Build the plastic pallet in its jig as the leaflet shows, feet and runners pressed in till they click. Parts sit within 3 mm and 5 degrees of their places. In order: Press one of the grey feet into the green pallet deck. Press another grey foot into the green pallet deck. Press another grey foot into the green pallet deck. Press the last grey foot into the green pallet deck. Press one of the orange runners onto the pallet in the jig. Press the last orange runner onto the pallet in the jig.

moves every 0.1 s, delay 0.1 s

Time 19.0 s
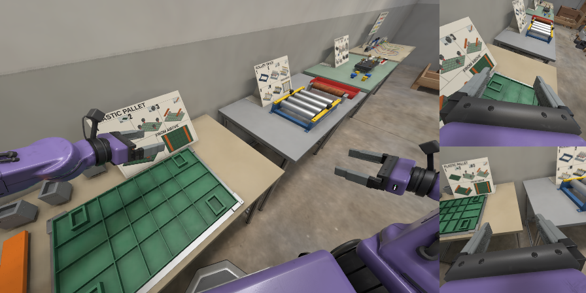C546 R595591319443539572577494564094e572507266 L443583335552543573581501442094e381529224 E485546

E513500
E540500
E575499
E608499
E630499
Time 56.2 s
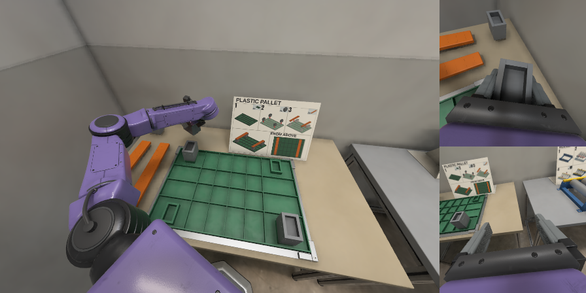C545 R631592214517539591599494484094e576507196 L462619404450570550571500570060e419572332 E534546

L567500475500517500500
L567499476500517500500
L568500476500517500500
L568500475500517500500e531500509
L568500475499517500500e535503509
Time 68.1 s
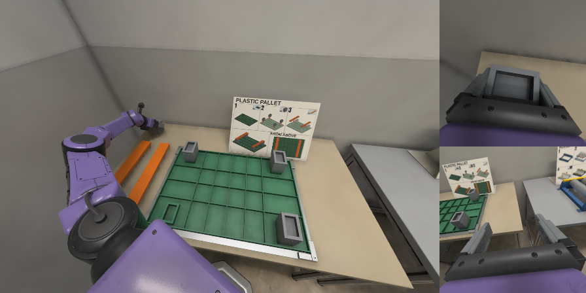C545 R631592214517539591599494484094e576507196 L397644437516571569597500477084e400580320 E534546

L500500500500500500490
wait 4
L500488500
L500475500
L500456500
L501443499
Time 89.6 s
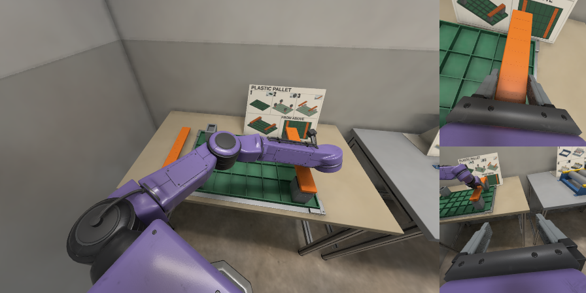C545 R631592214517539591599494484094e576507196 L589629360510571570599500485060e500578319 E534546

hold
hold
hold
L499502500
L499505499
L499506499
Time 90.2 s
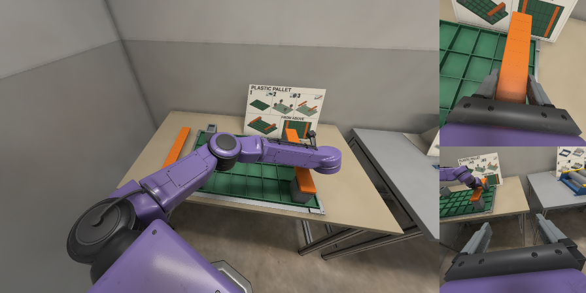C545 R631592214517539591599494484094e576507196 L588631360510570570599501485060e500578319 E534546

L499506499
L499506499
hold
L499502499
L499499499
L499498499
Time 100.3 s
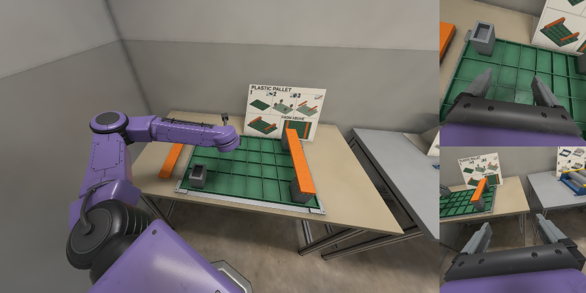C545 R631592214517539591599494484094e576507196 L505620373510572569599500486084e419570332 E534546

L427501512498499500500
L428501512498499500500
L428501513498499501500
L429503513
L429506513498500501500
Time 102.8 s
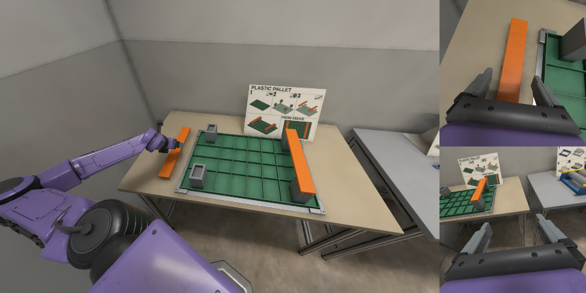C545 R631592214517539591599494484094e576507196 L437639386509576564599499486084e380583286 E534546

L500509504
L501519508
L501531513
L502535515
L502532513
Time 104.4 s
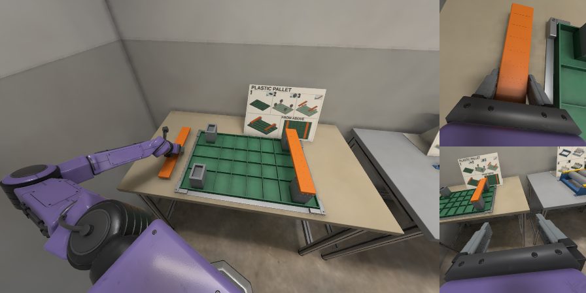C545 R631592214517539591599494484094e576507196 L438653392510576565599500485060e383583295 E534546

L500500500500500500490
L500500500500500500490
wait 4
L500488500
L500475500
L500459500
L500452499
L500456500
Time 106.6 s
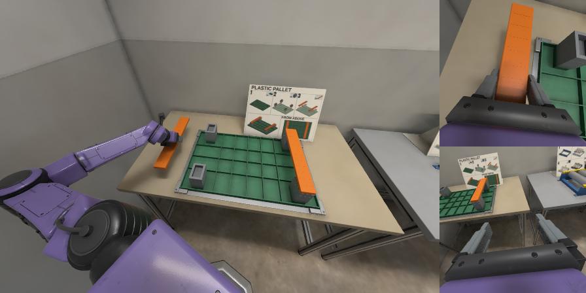C545 R631592214517539591599494484094e576507196 L440633391510576565599500485060e382583291 E534546

L551482483500501500500
L555480482
L557480481
L557480481500501500500
L554483482
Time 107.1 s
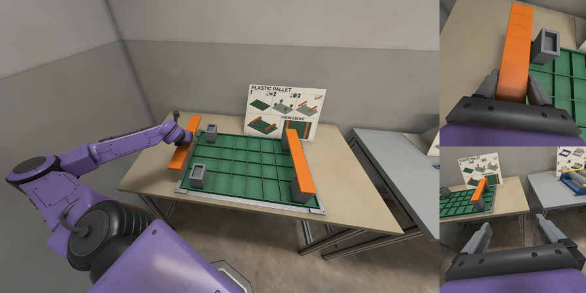C545 R631592214517539591599494484094e576507196 L462626384510576565599500485060e387579304 E534546

L549486484
L538493487500501500500
L527499491
L514504495
L506504498
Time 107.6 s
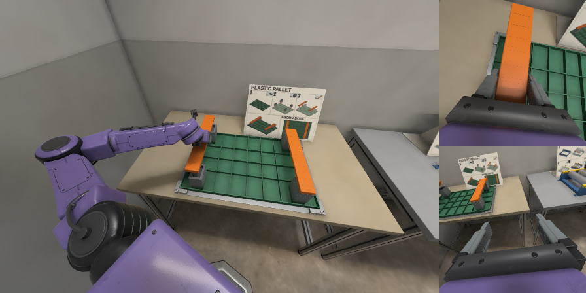C545 R631592214517539591599494484094e576507196 L479622378510576564599500484060e394576314 E534546

L501503499
hold
hold
hold
L500503499
L500506499
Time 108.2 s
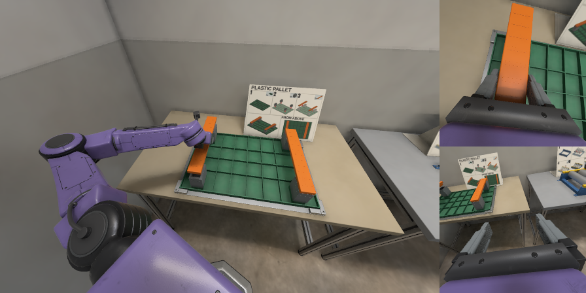C545 R631592214517539591599494484094e576507196 L480623378511576564599500484060e395575315 E534546

L500511499
L500514500
L500515500
L500513500
L500510499
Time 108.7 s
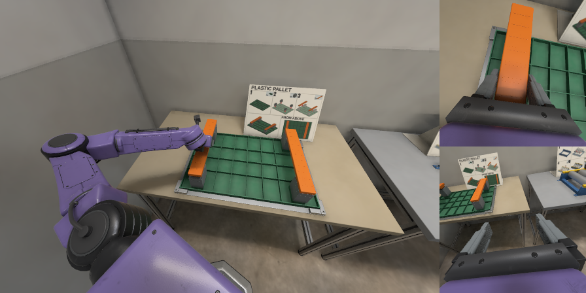C545 R631592214517539591599494484094e576507196 L480628378511576564599500484060e396576315 E534546

L500508500
hold
L500503499
hold
hold
hold
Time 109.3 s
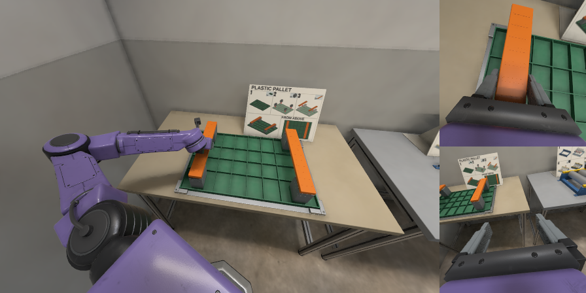C545 R631592214517539591599494484094e576507196 L480631378511576564599500484060e396576316 E534546

L500502500
L500505500
L500506500
L500506499
L500506499500500500500
hold
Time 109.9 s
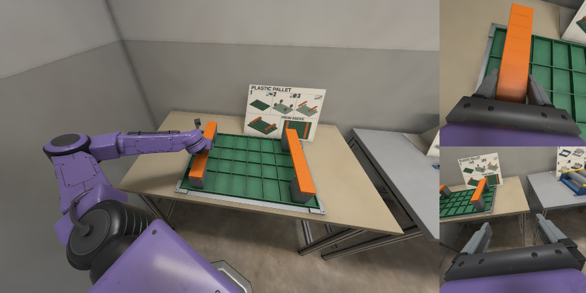C545 R631592214517539591599494484094e576507196 L480632378511575565599500484060e396576316 E534546

L501501499
L501498499
L501497499
hold
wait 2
L501497500500500500524
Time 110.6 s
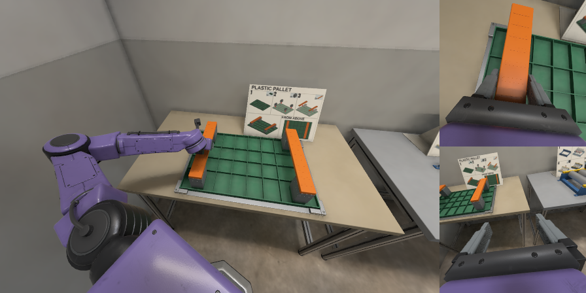C545 R631592214517539590599494484094e576507195 L480632378511575565599500484060e396576315 E534546

hold
hold
hold
L499495499
L499484496
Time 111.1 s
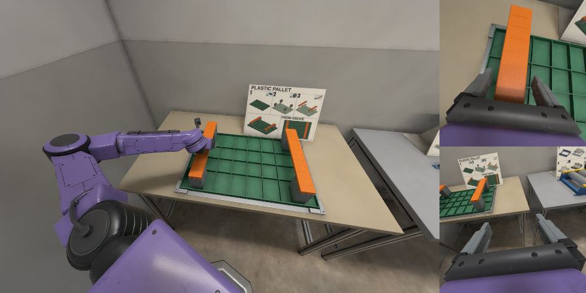C545 R631592214517539591599494484094e576507196 L480631378511575565599500483084e396576316 E534546

L498471494500503500500
L498463492502509500500
L497462491503516500500
L496465492504521499500
L496469492504523498500
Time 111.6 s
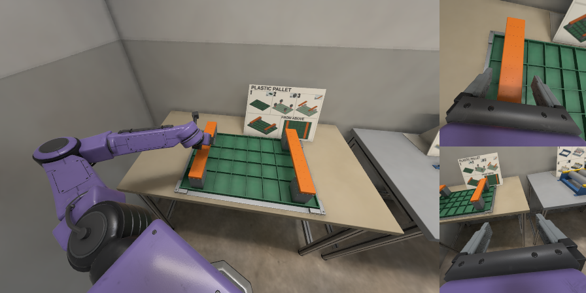C545 R631592214517539591599494484094e576507196 L480621376516574565597500476084e392577311 E534546

L496472493503524498500e481510469
L497474493503524498500e483507471
L496475493503524498500e486506473
L496476492504523497500e489509475
L496476493504522497500
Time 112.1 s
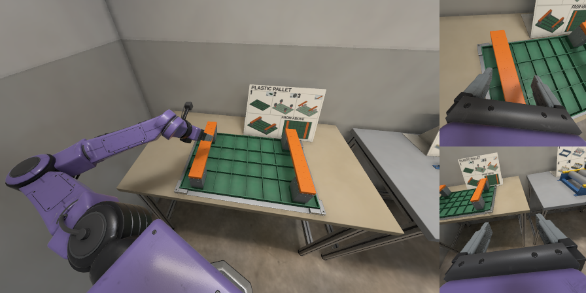C545 R631592214517539591599494484094e576507196 L478609372539571559583500445084e384581299 E534546

L497480494503519497500
L498485495502514498500
L499491497501509499500
hold
hold
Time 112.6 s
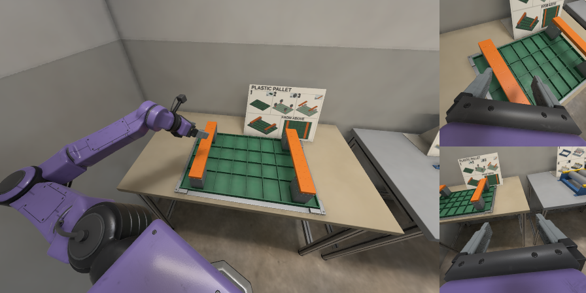C545 R631592214517539591599494484094e576507196 L477601370556567549566500425084e382584293 E534546

hold
hold
hold
hold
hold
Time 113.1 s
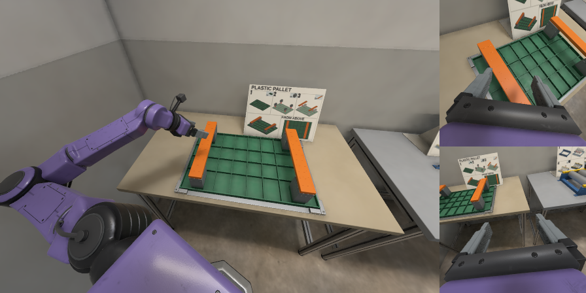C545 R631592214517539591599494484094e576507196 L477601370556567549566500425084e382584293 E534546

hold
hold
hold
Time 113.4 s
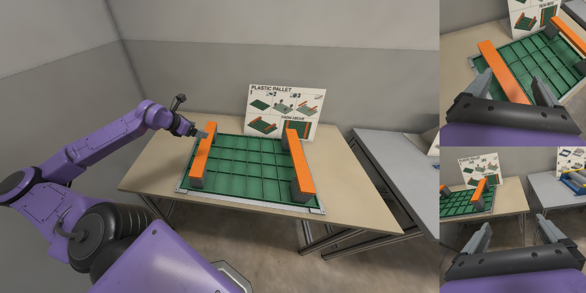C545 R631592214517539591599494484094e576507196 L477601370556567549566500425084e382584293 E534546

hold
hold
hold
hold
hold
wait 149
done
